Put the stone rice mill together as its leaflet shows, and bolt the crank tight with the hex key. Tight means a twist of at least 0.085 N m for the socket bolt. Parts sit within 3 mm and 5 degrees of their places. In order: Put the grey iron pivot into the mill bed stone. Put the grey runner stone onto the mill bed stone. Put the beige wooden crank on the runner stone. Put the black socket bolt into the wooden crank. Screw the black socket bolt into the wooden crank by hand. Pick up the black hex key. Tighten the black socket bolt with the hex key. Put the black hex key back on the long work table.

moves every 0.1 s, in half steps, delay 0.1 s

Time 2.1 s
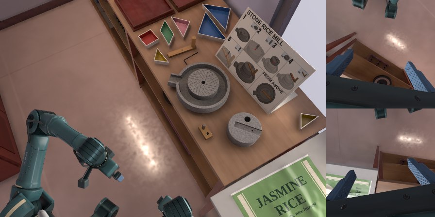C565 R497740265500600501423500563110e527720204 L439738303500600500423500564110e382717340

hold
B502501499
B506504497
B513509493
B520514489
B526517486
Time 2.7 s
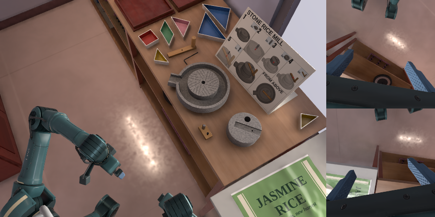C565 R499740269500600501424500565110e527720208 L441738308500600500424500565110e385717347

B531521484
B536524481
B541528478
B546530476
B550532474
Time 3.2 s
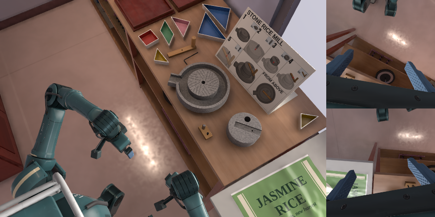C565 R505740286500600501429500570110e528720222 L450738329500600500429500571110e397717372

B552534472
B554535471
B555536470
B556537470
B556537471
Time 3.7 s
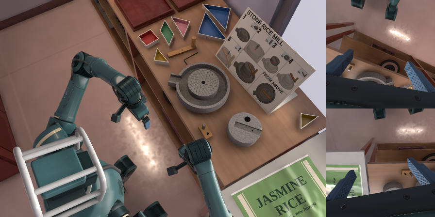C565 R516740309500600501437500578110e532720243 L466738358500600500438500578110e418717406

B555536471
B553534472
B550533473
B547531475
B543528477
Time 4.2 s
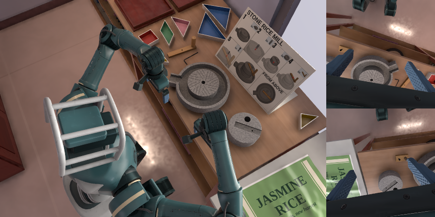C565 R528740330500600501445500584110e538720263 L484738384500600500446500584110e441717437

B538525480
B533522482
B528519485
B522515488
B516511492
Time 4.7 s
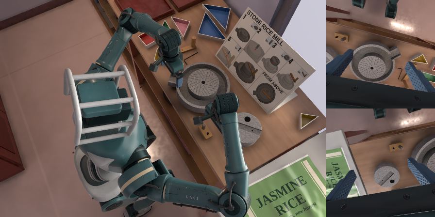C565 R537740342500600501451500587110e542720275 L497738399500600500451500587110e457717454

B509506495
hold
hold
hold
hold
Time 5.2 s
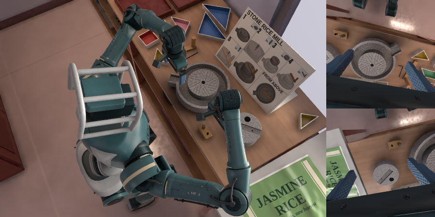C565 R538740343500600501451500587110e543720276 L498738400500600500452500588110e459717456

R511516491500512500500e494500482 L513518487500500500460e501490494
R524532479500524500500e488500464 L528538471500500500460e503476485
R542550465500538500500e481502446 L545560453500500500460e512466473
R551564458500548500500e478504441 L556574442500498500460e532482463
R556572455500552500500e480518445 L562584437500498500460e555508457
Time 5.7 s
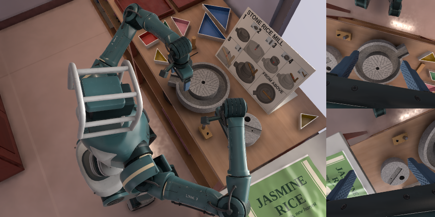C565 R546750337500600500476500597110e539720266 L507750392500600500452500588080e463712451

R554570456500550500500e489530456 L564586436499498498460e565526453
R543556464498542501500 L564586436499498498463
R530540474500532500500 L563588434
R517520487500516500500 L561588435
L558582438499498498500
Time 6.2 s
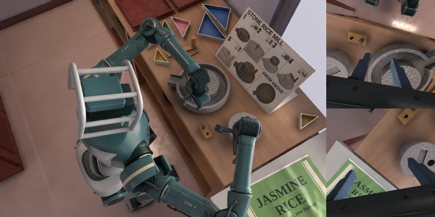C565 R557763329499600500510500600110e537727258 L523773374499600500451500587035e480721436

R500500500499500498500 L549566449
L536548462
L520526480
hold
L500502500
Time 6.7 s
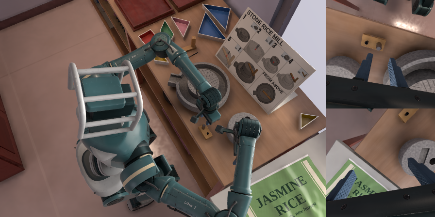C565 R557764329500600500510500600110e537727258 L531784366500600500450500587034e487727427

hold
hold
hold
L498522491
L496544485
L497554487
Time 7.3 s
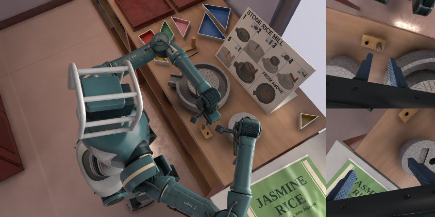C565 R557763329500600500510500600110e537727258 L531787365500600499450501587034e488730427

L499552496
L500544500500498500500
L500536500e505510494
L500520500
L500506500
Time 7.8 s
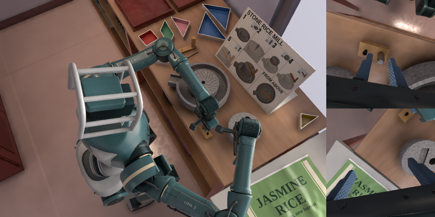C565 R557764329500600500510500600110e537727258 L531799364500600500449500586034e489734426

hold
L500500500500500500466
hold
hold
hold
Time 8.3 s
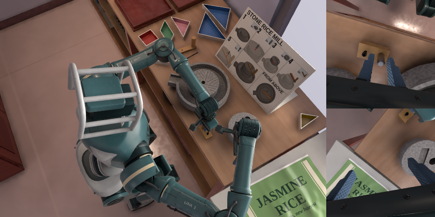C565 R557763329500600500510500600110e537727258 L531799364500600499449501586019e489734426

hold
hold
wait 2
R521516514508516507500 L500476500
R548534529514534515500 L500450500
R571552544521550524500 L502436503
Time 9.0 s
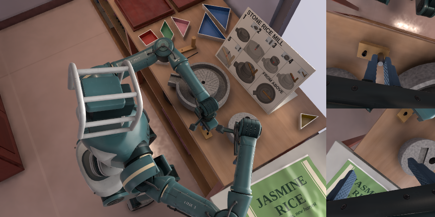C565 R560766331497600504518497598110e539728260 L531796364500600499449501586015e488731426

R586562553523562530500e525526536 L501434514501498502500
R595568558521566537500e530528552 L501438537500492500500
R595566558519564538500e533532566 L502450564500486500500
R579556547514554535500e527532565 L504460593500480500500
R558542536511540527500 L503466612500476500500
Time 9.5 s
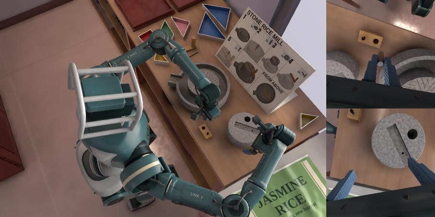C565 R583782345475592529568495573110e547736275 L531780374500600500443500582015e482724435

R531520521507522515500 L500468618500476500500
R510506507 L501472620501476502500
L502476617501474502500
L501482613501476502500
L502488594500480500500
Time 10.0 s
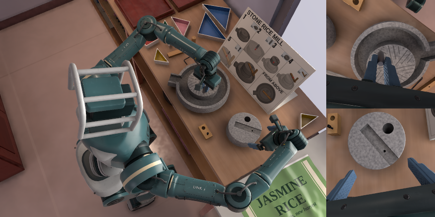C565 R589786348470588537578500563110e548739279 L532773405500600499425500567015e470724451

L501492570502486499500e474492522
L501496537503492500500e487492510
hold
L502502499500500500500
hold
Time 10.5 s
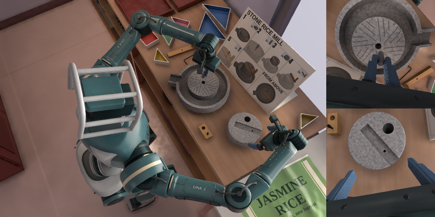C565 R589786348470588537578500563110e548738279 L533771418500600500420500560015e466723454

L500502497
L501516492
L503534485
L503540488
L502536496
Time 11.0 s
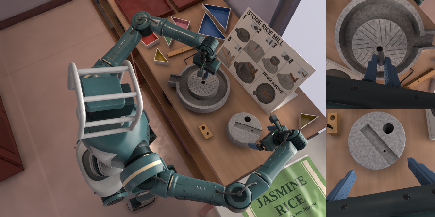C565 R589786348471588537578500563110e548738279 L533776416500600500420500560015e468726453

L500534500
L500534500
L500534500
L500532500
L500520500
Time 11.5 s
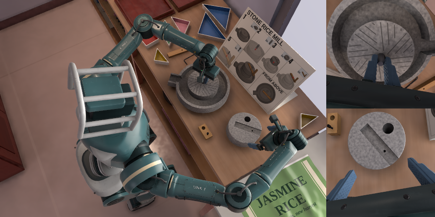C565 R589786348471588537578500563110e548738279 L533785416500600500420500560015e468730454

hold
hold
L500508500500500500515
hold
hold
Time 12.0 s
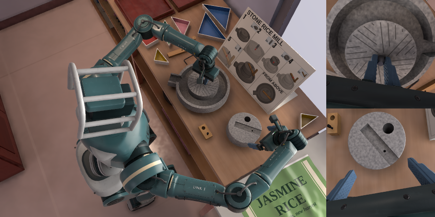C565 R589786348471588537578500563110e548738279 L533787416500600500420500560021e468731455

hold
L500496500
L500476500
L503456498500498500540
L510448487496488498540
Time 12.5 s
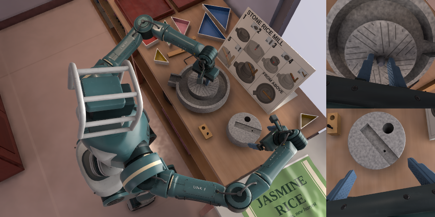C565 R589786348471588537578500563110e548738279 L533784416500600500420500560030e468729454

L522454473491474495540
L545480447483450491540
L566508422476426488540e534504466
L579524406467412490540e542514460
L584528403461408492540
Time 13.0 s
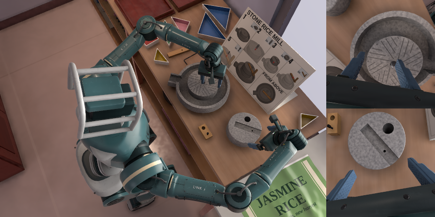C565 R589786348471588537578500563110e548738279 L545778402510599487402512519075e475728447

L584530403458408497500
L579530406456412501500
L566524422461430502500
L549518445470450500500
L526510472483472501500
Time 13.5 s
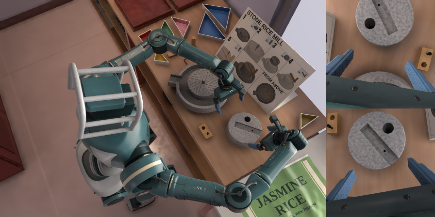C565 R589786348471588537578500563110e548738279 L564785378527590466417503444110e485736436

L508504491
hold
hold
R497524502 L499522488
R494550502 L500546477
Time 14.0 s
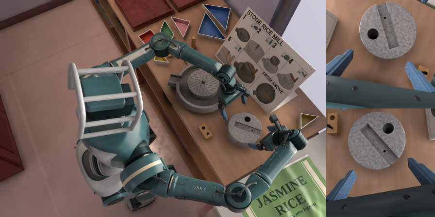C565 R589786348471588537578500563110e548739279 L566786376530588464422500437110e485737435

R496564501 L500562480
R497560502 L501562489
R491544512 L505546491
R486524518 L513528485
R483508521 L517512479
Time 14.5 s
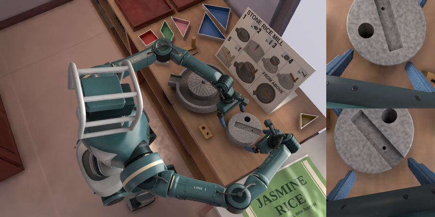C565 R587800350470588537578500563110e548744279 L567800371529588463422500437110e488744431

R481502522 L519504478
R483502523 L519504475
hold
L519504475
hold
